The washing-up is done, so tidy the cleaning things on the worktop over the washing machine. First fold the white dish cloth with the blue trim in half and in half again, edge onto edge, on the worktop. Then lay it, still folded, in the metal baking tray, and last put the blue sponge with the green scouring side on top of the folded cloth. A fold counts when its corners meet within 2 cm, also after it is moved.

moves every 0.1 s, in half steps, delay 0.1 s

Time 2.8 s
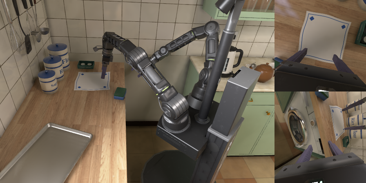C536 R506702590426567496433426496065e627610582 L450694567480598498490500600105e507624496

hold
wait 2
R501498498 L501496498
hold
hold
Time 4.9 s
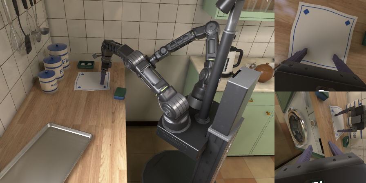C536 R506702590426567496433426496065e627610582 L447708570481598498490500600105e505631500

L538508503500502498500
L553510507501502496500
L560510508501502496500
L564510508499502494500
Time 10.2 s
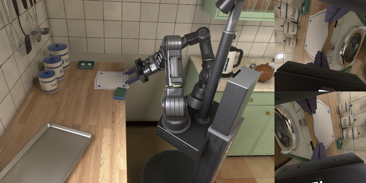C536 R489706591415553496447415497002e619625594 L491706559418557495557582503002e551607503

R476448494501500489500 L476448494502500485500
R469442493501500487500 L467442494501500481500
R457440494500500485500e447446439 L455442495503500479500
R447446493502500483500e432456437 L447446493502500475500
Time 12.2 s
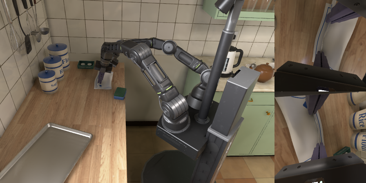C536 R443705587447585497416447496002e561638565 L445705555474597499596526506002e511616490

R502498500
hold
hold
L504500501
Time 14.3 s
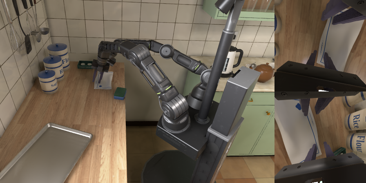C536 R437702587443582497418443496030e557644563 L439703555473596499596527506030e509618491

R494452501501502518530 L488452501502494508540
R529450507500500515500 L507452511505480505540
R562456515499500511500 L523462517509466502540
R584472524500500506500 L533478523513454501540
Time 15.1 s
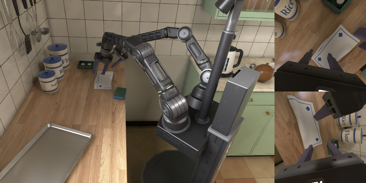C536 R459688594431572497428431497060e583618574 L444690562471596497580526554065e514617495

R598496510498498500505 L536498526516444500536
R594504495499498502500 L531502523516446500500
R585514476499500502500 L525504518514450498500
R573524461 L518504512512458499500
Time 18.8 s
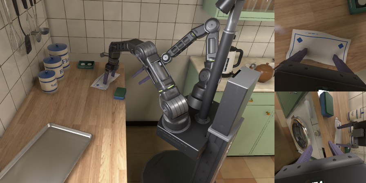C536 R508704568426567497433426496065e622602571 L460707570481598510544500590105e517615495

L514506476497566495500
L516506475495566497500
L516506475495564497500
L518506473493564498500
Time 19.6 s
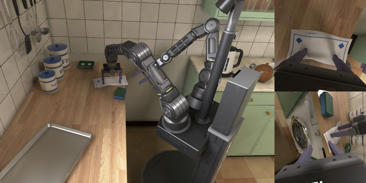C536 R508704568426567497433426496065e622602571 L466708560498599514598500517105e509613482

L504464493498508499490
L503446487498502500465
L502440475
L501442448496500499500
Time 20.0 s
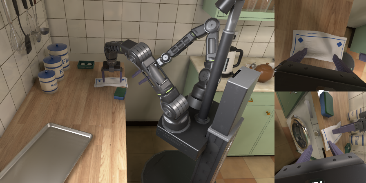C536 R508704568426568497433426496065e622602571 L467701558500599512600500506105e510611480

L499450422491500498500
L497454408489500499500
L498454403490500501500
L499456407492500500500
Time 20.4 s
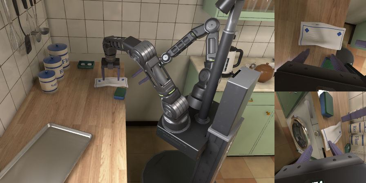C536 R508704568426568497433426496065e622602571 L466690543500600507600500506081e514605470

L499462416491500498500
L500472436491500498500
L499480457
L500490477
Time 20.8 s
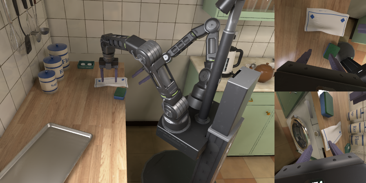C536 R508704568426568497433426496065e622602571 L466682526500600502600500506070e519600460

hold
L502498500498500500500
L502498500
R500500498499500502500
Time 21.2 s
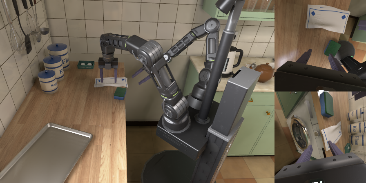C536 R508704568426568497433426496065e622602571 L466681523500600501600500506070e520600458

R484506500498500509500e492524533
R463512501498500515500e479542555
R445518504499500521500e468560570
R437518504498500523500
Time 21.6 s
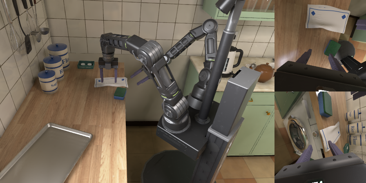C536 R504706568422563496437422497065e620607578 L466681523500600500600500506070e520600459

R440512501499500519500
R450506498501500510487
R457502494
R466498496500500500474
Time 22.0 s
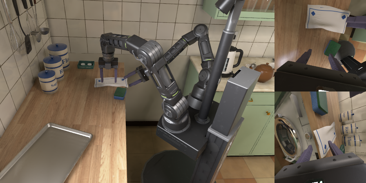C536 R491709569415553495447415498065e611619589 L466681523500600500600500506070e520600458

R483490498
R502482500500500500467
R510478499
R510480499500500500472
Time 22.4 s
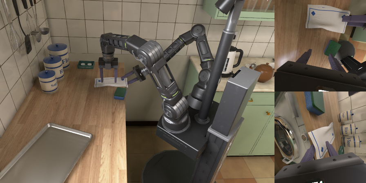C536 R486707568415553495447415498041e608618587 L466681523500600500600500506070e520600458

R508482500
R508486500500500502477
R510496499
R510506499500500500500
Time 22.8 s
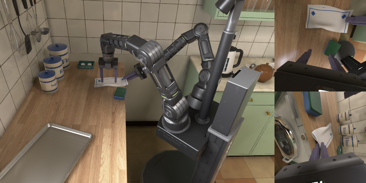C536 R488704569415553495448415497005e611616586 L466681523500600500600500506070e520600459

R510512498
R508512498
R506506500
hold
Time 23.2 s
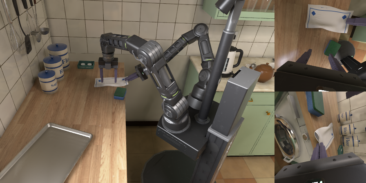C536 R490706568415553495447415498003e611617587 L466681523500600500600500506070e520600458

hold
hold
R496480499501500496500
R489462497500500492500
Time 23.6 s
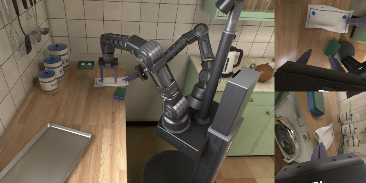C536 R489705569416553495447415497003e611615586 L466681523500600500600500506070e520600458

R482446494501500487500
R478440493503500487500
R471442493502500485500
R467446492500500485500
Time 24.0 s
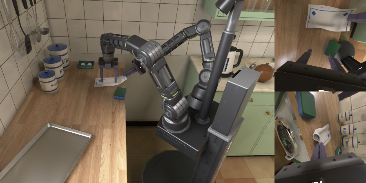C536 R484693568421562495439421497003e608604571 L466681523500600500600500506070e520600459

R458448490500500484500
R448450489501500481500e445482431
R439460489503502479500e434498444
R433474488504502476500
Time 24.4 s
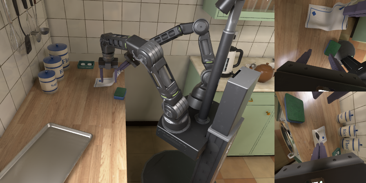C536 R474684566429570495430429497003e600600560 L466681523500600500600500506070e520600459

R430492485504500476500
R430514485503500479500
R433530488503500479500
R437540489501500481500
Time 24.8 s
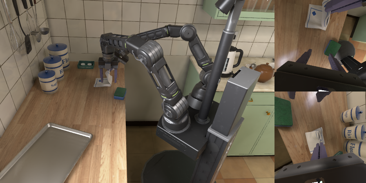C536 R459685563443582497418443496003e581606551 L466681523500600500600500506070e520600458

R446544491502500483500
R459542494501500487500
R470542495500500492500
R476544496500500494500
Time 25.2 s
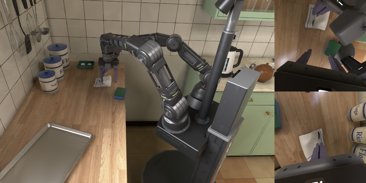C536 R448694561455589497411455495003e563622548 L466681523500600500600500506070e520600458

R480542495502500493500
R484536496502500493500
R491524498501500496500
R498510500
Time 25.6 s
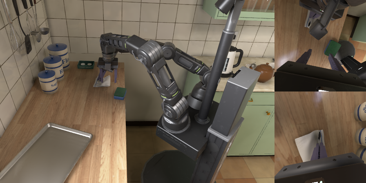C536 R443704560460592498409460495003e554635546 L466681523500600500600500506070e520600458

hold
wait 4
R504498501
hold
hold
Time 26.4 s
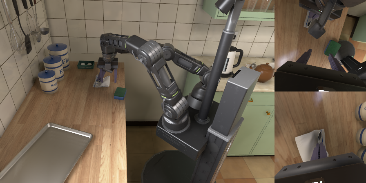C536 R443704561460592498409460495003e554637546 L466681523500600500600500506070e520600458

R509478502499502502500
R517456502498502507500
R527438501499500513500
R536432503500500515500
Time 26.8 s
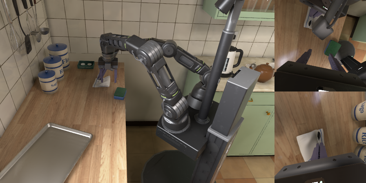C536 R446697561455589498411455496003e560626548 L466681523500600500600500506070e520600458

R549434504498500517500
R557446504499500519500e581418510
R565462504499498519500e583430512
R569480505499498519500
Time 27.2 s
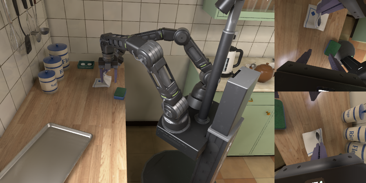C536 R457685562443582497418443496003e577608550 L466681523500600500600500506070e520600458

R569498503497500519500
R565512504499500519500
R556522502498500517500
R548526502498500515500
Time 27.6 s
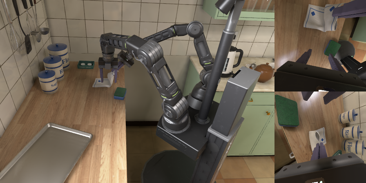C536 R469686563432573497427432496003e590601554 L466681523500600500600500506070e520600458

R538528503499500513500
R529526501500500508500
R516514500499498504500
hold
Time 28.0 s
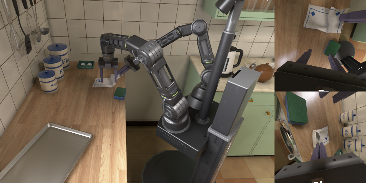C536 R476692563427568496432426497003e598601560 L466681523500600500600500506070e520600458

hold
hold
hold
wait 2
R489484497501502496500
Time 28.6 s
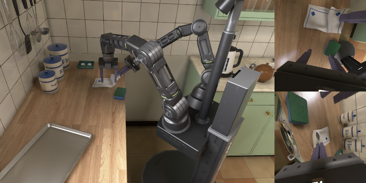C536 R476692563426568496433426497003e599601561 L466681523500600500600500506070e520600458

R474466496501502489500
R459462494503502481500
R445466495502502477500
R435480496502502477500
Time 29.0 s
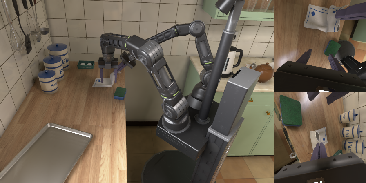C536 R469685562434575497425434497003e593600554 L466681523500600500600500506070e520600458

R431498497502504477500
R431516495502504477500
R437530495503502479500
R448540497500502485500
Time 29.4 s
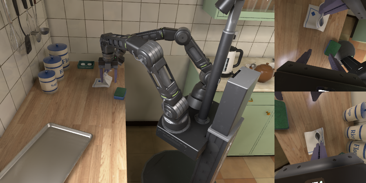C536 R452688561451587499413451498003e568615547 L466681523500600500600500506070e520600458

R456544499499504490500
R469546500500502492500
R477548500500502494500
R484542500501502496500
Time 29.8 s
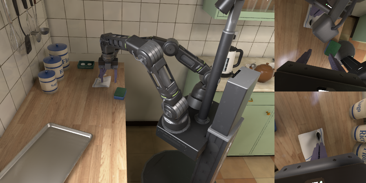C536 R445698561458591500409458499003e558628546 L466681523500600500600500506070e520600458

R490536501
R494520500
R500506500500500500500
hold
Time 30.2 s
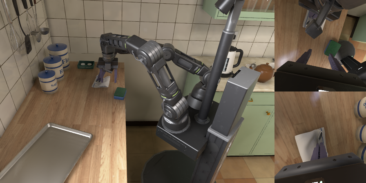C536 R442704561459591501409459500003e553636545 L466681523500600500600500506070e520600458

hold
hold
R508476500499502502500
R516452498500502506500
R529432499499502513500e546418494
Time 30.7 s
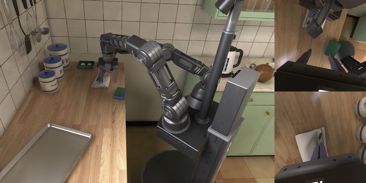C536 R443701561458591500409458501003e556631545 L465681523500600500600500506070e520600458

R541428500498502517500
R556432500499502519500
R568446499501500520500
R579468501501500520500
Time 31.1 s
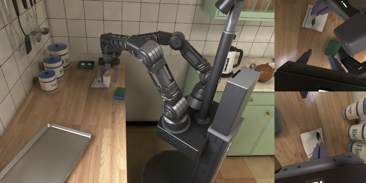C536 R451688561448585501415448502003e568615545 L466681523500600500600500506070e520600458

R582488500499500521500
R582508500499500521500
R579524501499500521500
R566532500501500518500
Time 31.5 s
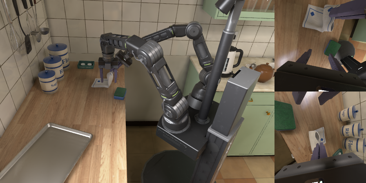C536 R467685561434575501425434502003e590600548 L466681523500600500600500506070e520600459

R553536499500498515500
R545540499499498513500
R542542502501500510500
R535536499501500510500
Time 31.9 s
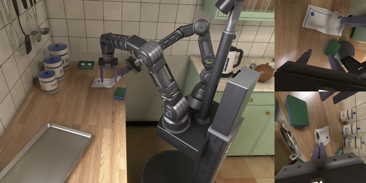C536 R480693561425566501434425501003e600598556 L466681523500600500600500506070e520600459

R529528499500500508500
R518516499499500504500
hold
hold
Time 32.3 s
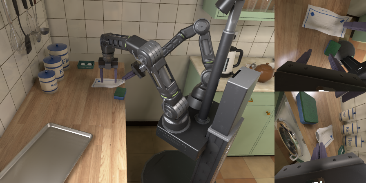C536 R486699561422562501438422501003e602600561 L466681523500600500600500506070e520600458

hold
R487484499501500496500
R473468501501500489500
R461458500500500484500
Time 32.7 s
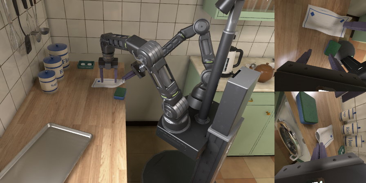C536 R484698561422563501437422501003e601600560 L466681523500600500600500506070e520600459

R450456498501500479500
R439462497500502477500
R434470498500502477500
R430482499500502477500
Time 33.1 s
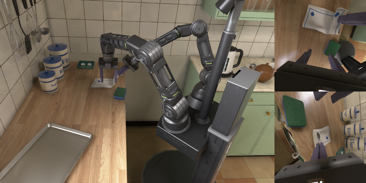C536 R471689561434576501424434502003e589600548 L466681523500600500600500506070e520600459

R428494500501502479500
R430510499499504482500
R434522500500504485500
R442530500499502488500
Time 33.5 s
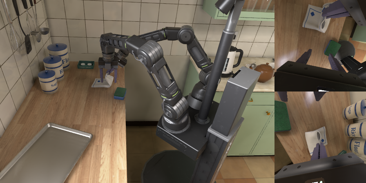C536 R457689561447585502415447503003e574609544 L466681523500600500600500506070e520600458

R451534500499502490500
R461540500500500494500
R471542499500500498500
R478538502500500498500
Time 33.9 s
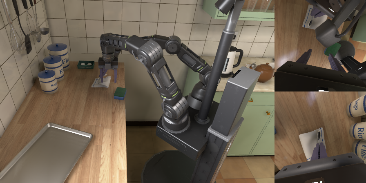C536 R446697561455589502411455504003e559625543 L466681523500600500600500506070e520600458

R484532502
R492518500
hold
R504498499500500500500
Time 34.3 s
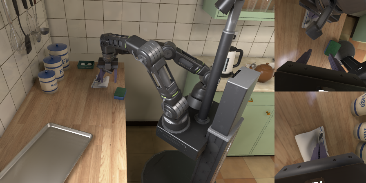C536 R442704561456590502410456504003e555633544 L466681523500600500600500506070e520600458

hold
hold
R502498501500500500512
hold
hold
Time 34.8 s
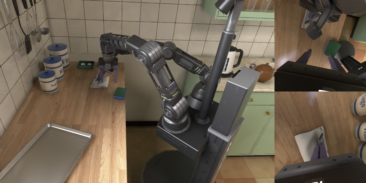C536 R442704561456590502410456504003e555633544 L466681523500600500600500506070e520600458

hold
hold
hold
Re496504491
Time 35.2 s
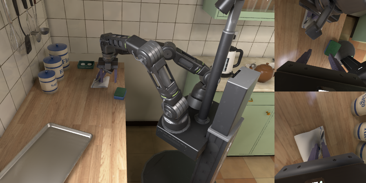C536 R442704561456590502410456504015e555633544 L466681523500600500600500506070e520600458

hold
Re495504487
R502498500500500500515
R498496499
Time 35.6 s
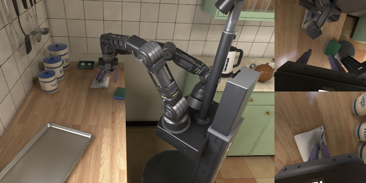C536 R442704561456590502410456504015e554633541 L466681523500600500600500506070e520600458

R492494500
R487492499
R486492502500500502500
R480490511499500513500
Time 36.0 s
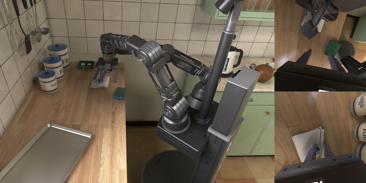C536 R439703561456590502410456504030e552638541 L466681523500600500600500506070e520600458

R474486519499500521500
R472474521498500525500
R479462522498500525500
R498446525498500525500
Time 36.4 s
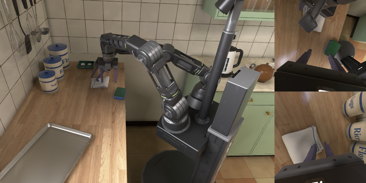C536 R433700564445584502417445505030e553636544 L466681523500600500600500506070e520600458

R522436531499500521500
R554440544
R580450556499500502500
R594454561
